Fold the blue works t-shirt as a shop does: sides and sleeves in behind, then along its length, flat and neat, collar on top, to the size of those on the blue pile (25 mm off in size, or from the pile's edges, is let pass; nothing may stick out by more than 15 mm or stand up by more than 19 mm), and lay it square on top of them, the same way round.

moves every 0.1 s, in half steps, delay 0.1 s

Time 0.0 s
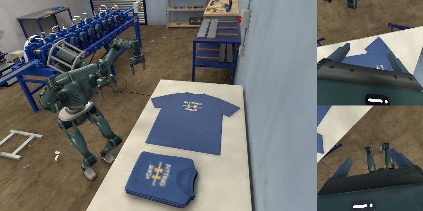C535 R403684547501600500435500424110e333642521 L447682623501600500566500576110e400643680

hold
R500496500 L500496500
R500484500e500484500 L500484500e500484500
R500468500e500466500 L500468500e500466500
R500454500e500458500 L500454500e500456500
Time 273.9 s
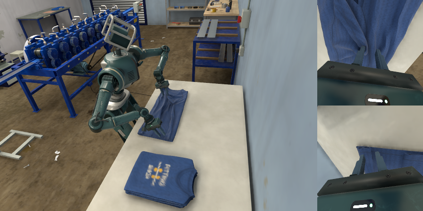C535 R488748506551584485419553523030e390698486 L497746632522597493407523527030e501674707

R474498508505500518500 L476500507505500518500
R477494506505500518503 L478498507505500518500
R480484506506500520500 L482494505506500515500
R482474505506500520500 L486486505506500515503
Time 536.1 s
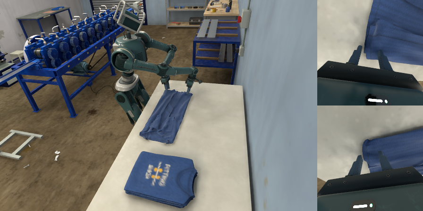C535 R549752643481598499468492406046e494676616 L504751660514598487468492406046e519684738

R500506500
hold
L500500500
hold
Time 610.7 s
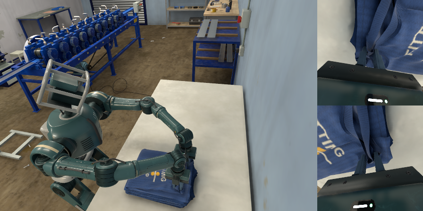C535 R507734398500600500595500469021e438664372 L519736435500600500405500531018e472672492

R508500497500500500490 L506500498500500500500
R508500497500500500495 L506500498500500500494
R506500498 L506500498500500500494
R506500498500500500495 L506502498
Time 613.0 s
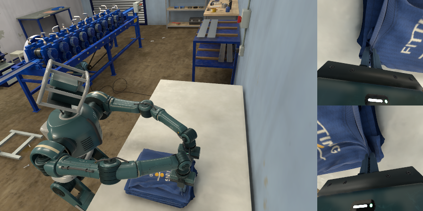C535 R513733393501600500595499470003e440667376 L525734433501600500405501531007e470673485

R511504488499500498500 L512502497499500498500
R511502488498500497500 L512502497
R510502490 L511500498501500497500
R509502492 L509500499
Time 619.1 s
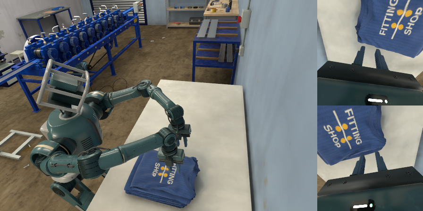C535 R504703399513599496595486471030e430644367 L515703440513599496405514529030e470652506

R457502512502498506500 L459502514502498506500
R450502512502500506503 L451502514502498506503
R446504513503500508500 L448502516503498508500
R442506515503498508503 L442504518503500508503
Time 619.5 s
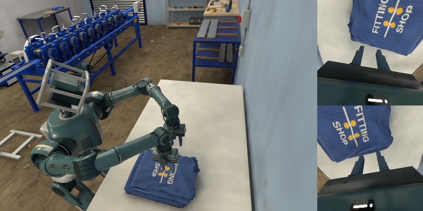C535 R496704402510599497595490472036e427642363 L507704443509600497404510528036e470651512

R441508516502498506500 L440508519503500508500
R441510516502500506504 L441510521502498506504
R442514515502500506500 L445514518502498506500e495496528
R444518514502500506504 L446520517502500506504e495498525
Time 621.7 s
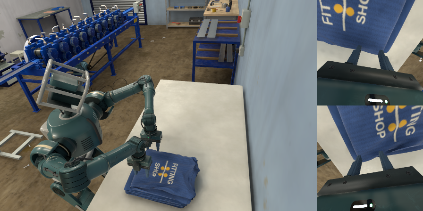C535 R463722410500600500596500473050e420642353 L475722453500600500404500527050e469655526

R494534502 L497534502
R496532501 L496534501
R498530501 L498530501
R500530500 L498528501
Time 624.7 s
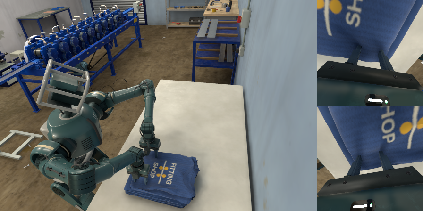C535 R459738411500600500596500473050e424647354 L471737454500600500404500527050e471662526

R491500501 L489502502
R494502502 L491502501
R496502501
L496504501
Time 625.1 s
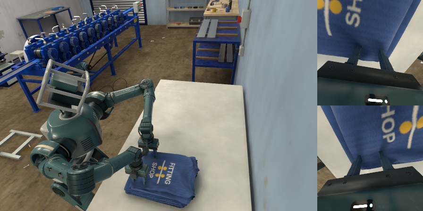C535 R457738411500600500596500473050e423647354 L470737454500600500404500527050e470661526

hold
hold
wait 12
R500488500 L497490499500502500500
R500474500 L497476499499502498500
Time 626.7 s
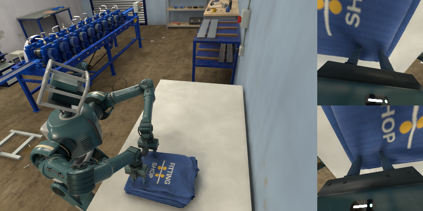C535 R457738411500600500596500473050e423647354 L469737454500600500404500527050e470661526

R502466499499500496500 L500470500499500496500
R504464499498500494497 L504468499497500492497
R509466499498500494500 L509468499496500491500
R515470497497500492500 L512470497497500488500
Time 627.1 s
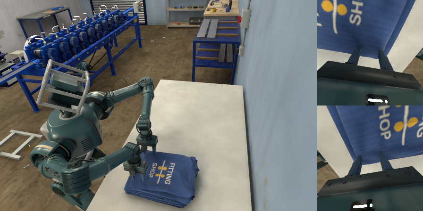C535 R458730411503600499596497473047e421643353 L470730454505600498404505528047e469658527

R517478496498500489500 L512478497498500489500
R515484497498500489500 L512484497498500489500
R509492499498500494500 L509492499
hold
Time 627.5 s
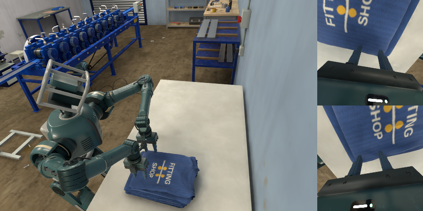C535 R461726410510599498596490473047e419640353 L472726453513599496405513527047e468655528

hold
hold
B495500500
B483500500
B469500500
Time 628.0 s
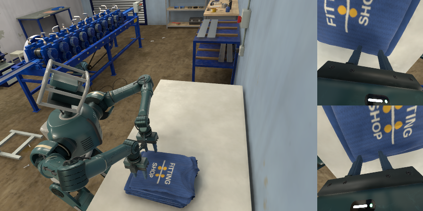C535 R461726410510599497596490473047e418640353 L472726453513599497405513527047e468655528

B461500500
R497498499 B463500500
B476500500
hold
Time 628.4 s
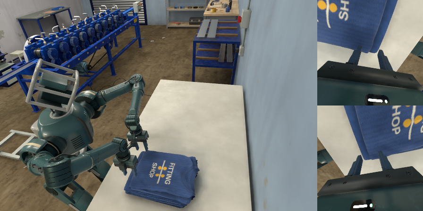C535 R446725414510599497596489473047e404640357 L457725457513599496405513527047e453655532

hold
hold
hold
hold
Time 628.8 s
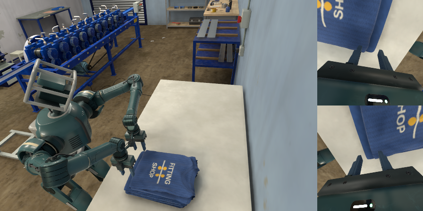C535 R444726414510599497596490473047e402640358 L456726458513599497405513527047e452655533

hold
R506502498499500498500 L506502498499500498500
R511504498498500494497 L512506497499500496497
R511510498499500491500e500480517 L515510497499500496500
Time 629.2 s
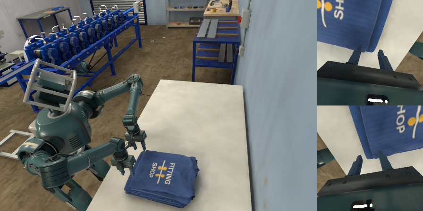C535 R445726414511599497596489473047e402640358 L456726458513599496405514527047e452655533

R512514497498500489500e498462533 L514512495498500494496
R512516499497500492500e500452546 L514516495
R511518498498500494500e502448559 L512518497498500497500
R509520496e502456559 L511520498498500497500
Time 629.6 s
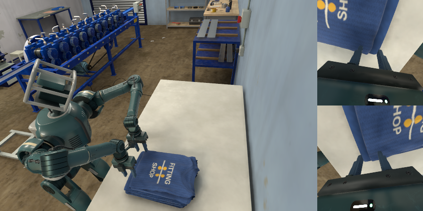C535 R447729414517598496595482473044e402633364 L459728457517598495405517527043e452656532

R505522497498500497500e504470553 L504524499
R503526498e508480550 L502526499501500497500
R502528499e511486548 L502526499
R503526501e511494538 L502524499
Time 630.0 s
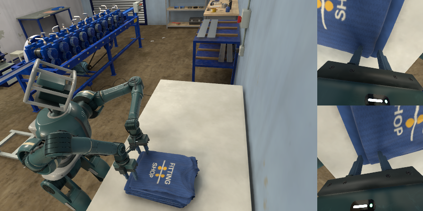C535 R449734413520598494594480473044e403626377 L461733456519598495406520527043e453659531

R503522501e510500525 L502520499
R502514499e505502511 L500512500
Re502500503
hold
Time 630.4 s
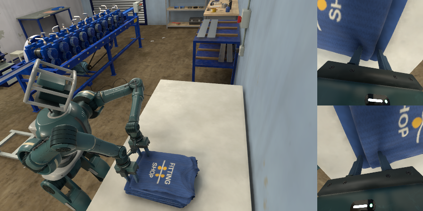C535 R449738413520598494594480473044e405626383 L461738456519598495406520527043e454661530

hold
hold
hold
R502500499500500500493 L503502501500500500494
R504500499500500500488 L504502499500500500489
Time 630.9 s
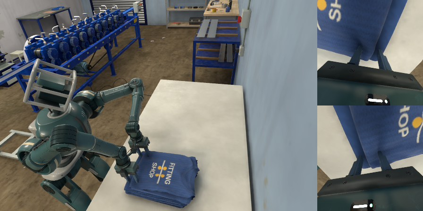C535 R449738413520598494594480473044e405626383 L461738456519598495406520527043e454661530

R504500499 L506502498
R504500499500500500494 L506500498500500500495
R504500499 L504500499
R504500499500500500492 L504500499500500500490
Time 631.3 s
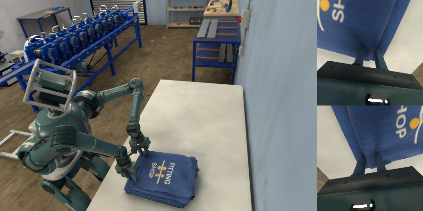C535 R450738413520598494594479473027e406626382 L462737456520598495406520527028e454661530

R505500497 L506500498500500500490
R505500497500500500496 L506500498501500502496
R506500498 L506500498
R506500498500500500494 L506500498500500500493
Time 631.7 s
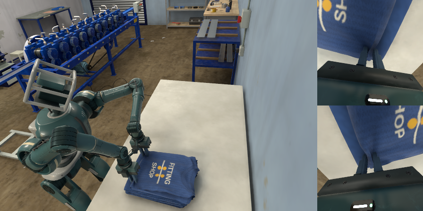C535 R451738412520598495594479473016e406626382 L463737456519598495406520527017e454661530

R508500497 L506502498
R508500497500500500494 L506502498
R504500499500500500494 L506502498
R502504499500500500504
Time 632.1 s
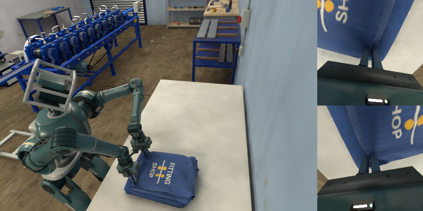C535 R452737412520598495594479473008e406627381 L464737455519598495406520527010e454661530

hold
L500502500500500500503
R500502500500500500497
L503502501500500500497
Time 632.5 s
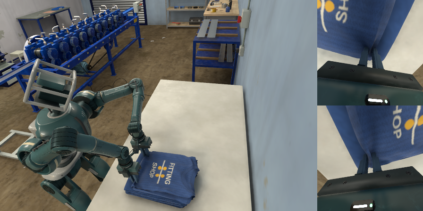C535 R452738412520598495594479473013e406627381 L464737455519598494406520527013e454661530

hold
hold
R500500500 L500500500
hold
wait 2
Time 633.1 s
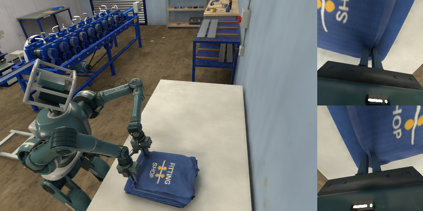C535 R452737412520598495594479474011e406627381 L464737455519598494406520527010e454661530

hold
R502502499500500500494 L502502499500500500495
R502502499500500500494 L502502499500500500495
L500502500500500500495
hold
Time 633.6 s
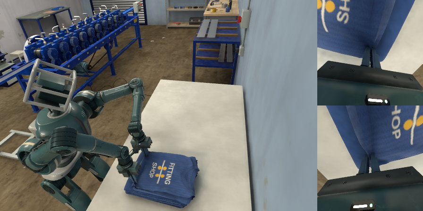C535 R453737412520598495594479473008e406627381 L464737455519598494406520527004e454661530

hold
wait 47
R497502499499500503500 L500500500
R496500501501500504500 L498500501501500502500
R493500500501500504500 L496498501502500503500
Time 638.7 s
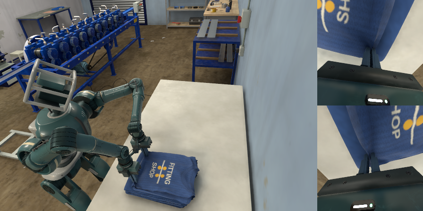C535 R452737412520598495594480474007e406627381 L464737455519598494406520527004e454661530

R491500501502500506500 L493498500501500504500
R489500502502500506500 L491498501501500504500
R489500502502500506500 L491498501502500506500
R488500501502500506500 L491500501502500506500
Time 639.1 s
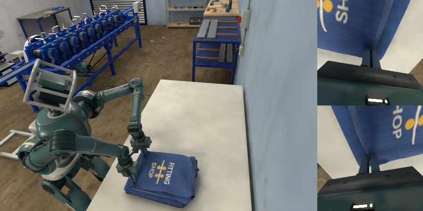C535 R451737413516599496595483473007e405627379 L463736456516599495405516527003e454661530

R488500501502500506500 L490500500502500506500
R489502502503500508500 L489500502502500506500
R489502502503500508500 L489500502502500506500
R488500501502500506500 L489502502502500506500
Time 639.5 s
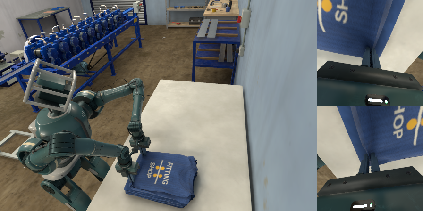C535 R448737413511599497596489473007e405628376 L461736456511599497404512527003e454661530

R488500501500500507500 L489500502502500506500
R489500502 L489500502502500506500
R491502501501500504500 L491502501503500505500
R491502501501500504500 L493502500502500503500
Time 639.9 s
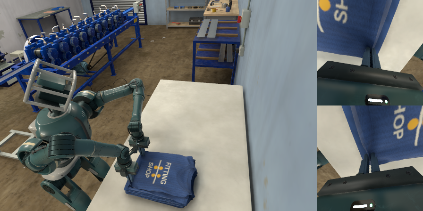C535 R446736413507600498596492473007e405629375 L458736456507600498404507527003e454661530

R493502500502500503500 L493500500
L496500501499500503500
hold
R498500501499500503500
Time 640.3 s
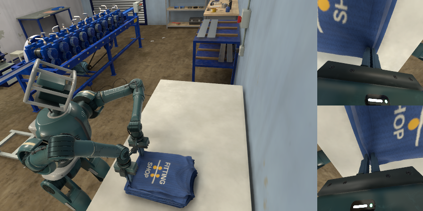C535 R445736413506600499596494473007e405629374 L457736456505600498404505527003e454662529

hold
hold
hold
R496502501500500500507 L497500502500500500509
R491502501501500502516 L492500503501500502518
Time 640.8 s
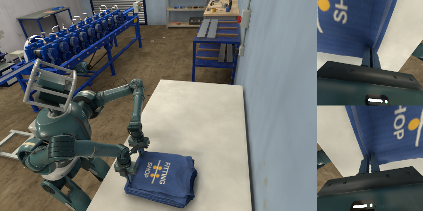C535 R445736413505600499596495473007e405630374 L457736456505600498404505527003e454662529

R489500502 L489500502
R492500503501500502513 L489500502501500502517
R492500503 L491500504
R491498504501500502507 L491498504501500502508
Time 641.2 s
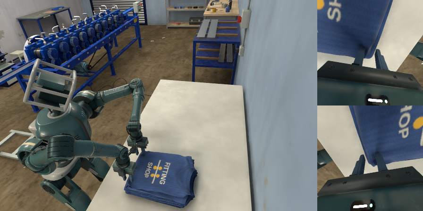C535 R443737414504600499596496473031e405629374 L455736457504600499404504528030e454662530

R491498501499500503500 L492498503
R493498500499500503503 L494498502499500503503
R497494502 L496496501
R498488501501500502500 L497490499502500503500
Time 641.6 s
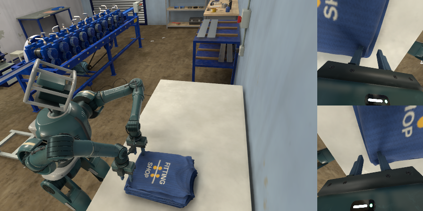C535 R441736414502600499596498473041e404629374 L454736458502600499404503528041e454662530

R498470501502500503500 L498470501502500503500
R500452500 L500454500
R503446501501500502500 L502450499499500503500
R504452499 L505454497
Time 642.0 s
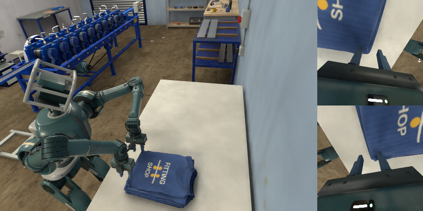C535 R441728414501600500596499473041e401627371 L453728458501600500404501528041e453659531

R512458497 L514458495
R521462495500500500497 L521462495502500499497e495478496
R528464495 L529466493e497482492
R534468494499500498497 L534468489499500498497e499488491
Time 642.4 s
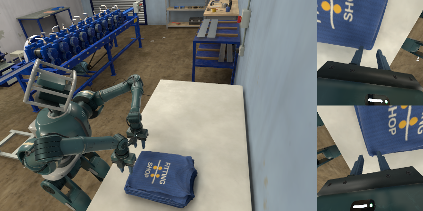C535 R444719414500600500596500473038e398625369 L457719457500600500404500528038e452655531

R540472492 L538470489e499488488
R542474491499500498497 L540472487501500497497
R540476492499500498500 L541476489501500497500
R540480492 L539480490498500497500
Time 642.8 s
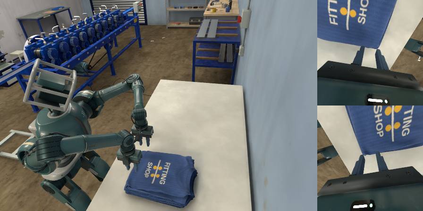C535 R453712412501600500596499473033e399625370 L465713454501600500404501528032e452652528

R539484493499500498500 L537484490
R533488495499500496500 L532486490501500497500
R519494496 L518492495
R506498498499500498497 L506498498499500498497
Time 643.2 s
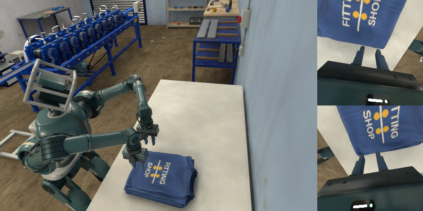C535 R461709410503600499596497473033e401627371 L473709452503600499404503528032e452652525

hold
R500500500500500500500
hold
hold
R514500495499500498500 L515500497501500497500
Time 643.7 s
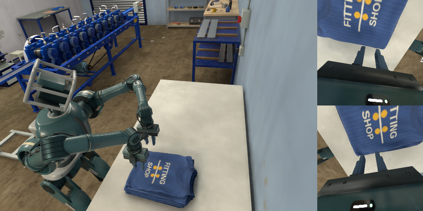C535 R461709410503600499596497473030e401627371 L473709452503600499404503528029e452652525

R531500489499500496493 L532500493499500496493
R540500485499500496500e517522496 L542500491499500496500
R546500483498500494491e520530491 L549500491498500494489
R553500481497500492500 L554500490498500494500
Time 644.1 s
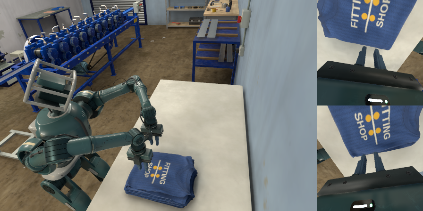C535 R468709408506600498596494473019e403629371 L480709451506600499404506528018e453652523

R555500482497500492495 L558500489497500492495
R557502481497500492500e523534501 L561502490497500492500
R559504479499500491496e525540498 L560502488499500491496
R557508478499500491500 L560506488499500491500
